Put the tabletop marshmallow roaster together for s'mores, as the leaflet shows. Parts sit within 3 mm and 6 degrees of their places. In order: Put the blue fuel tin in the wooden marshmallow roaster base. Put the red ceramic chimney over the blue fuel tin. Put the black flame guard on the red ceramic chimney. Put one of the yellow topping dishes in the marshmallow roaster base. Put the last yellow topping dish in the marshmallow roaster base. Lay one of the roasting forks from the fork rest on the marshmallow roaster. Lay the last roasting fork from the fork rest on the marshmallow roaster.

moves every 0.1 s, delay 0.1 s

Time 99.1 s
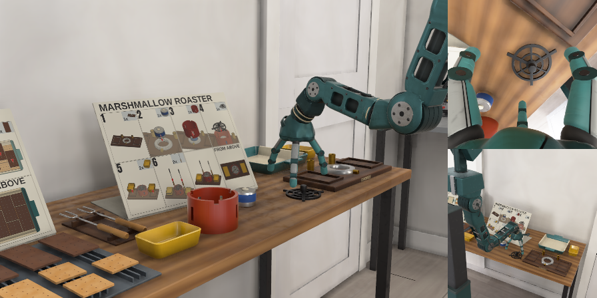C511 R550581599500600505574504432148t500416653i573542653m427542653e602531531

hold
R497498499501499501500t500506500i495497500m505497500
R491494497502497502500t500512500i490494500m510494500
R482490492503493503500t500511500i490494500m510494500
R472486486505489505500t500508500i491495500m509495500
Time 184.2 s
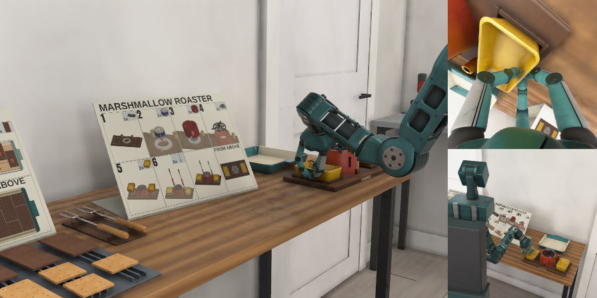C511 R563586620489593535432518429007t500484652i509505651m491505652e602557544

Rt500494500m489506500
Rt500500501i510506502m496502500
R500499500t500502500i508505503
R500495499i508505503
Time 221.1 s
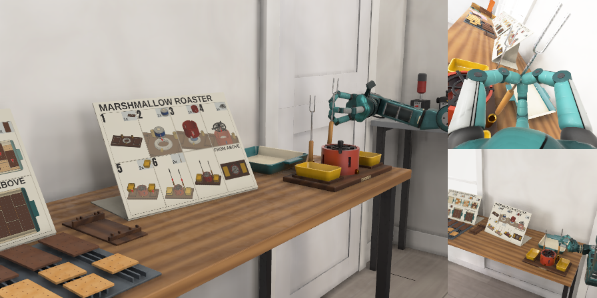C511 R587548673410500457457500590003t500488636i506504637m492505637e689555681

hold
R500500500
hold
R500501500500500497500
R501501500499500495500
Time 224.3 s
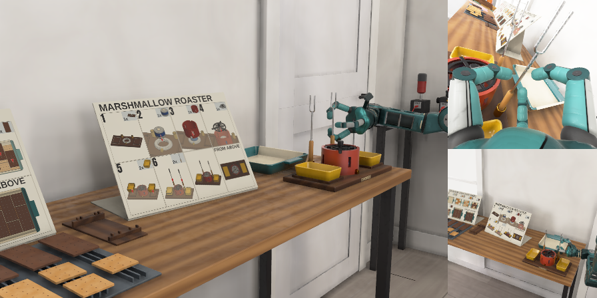C511 R587559673409507459459504591037t500472637i523513637m477513637e690556680

Rt500500499
Rt500500499
hold
R502499501
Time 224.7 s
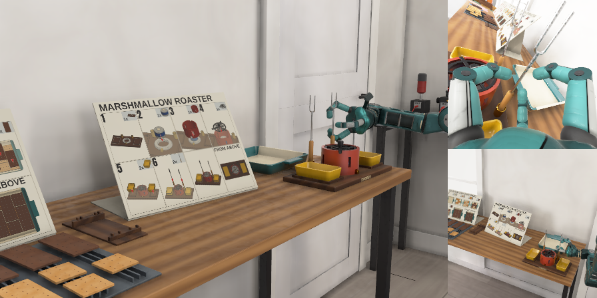C511 R587559673409507459459504591040t500472637i524514637m476514637e690556680

R505499502
R509498504
R514497506
R519495509
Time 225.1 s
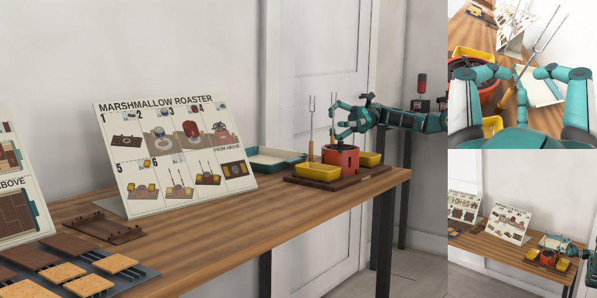C511 R590559674409507459459505591040t500472636i524514637m476514637e692557680

R523493513
R526491517
R528488521
R527488522
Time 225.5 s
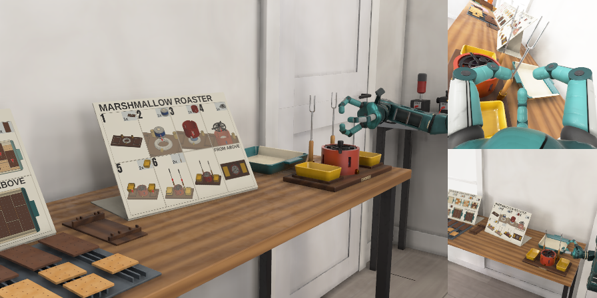C511 R600556680409507459459504591040t500472636i524514637m476514637e697559680

R524488521
R519490517
R513493512
R507496507
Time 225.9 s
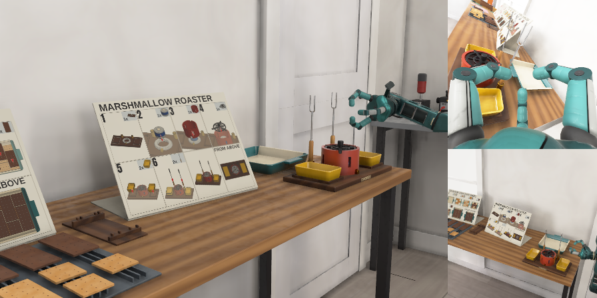C511 R609551688409507459459504591040t500472636i524514637m476514637e701559683

R503498503
hold
hold
hold
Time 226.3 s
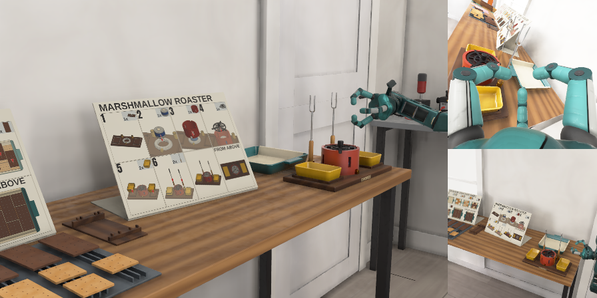C511 R611550689409507459459504591040t500472636i524514637m476514637e702559683

hold
hold
hold
hold
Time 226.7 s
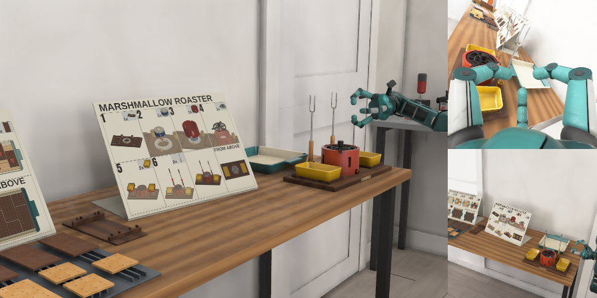C511 R611550689409507459459504591040t500472636i524514637m476514637e702559683

hold
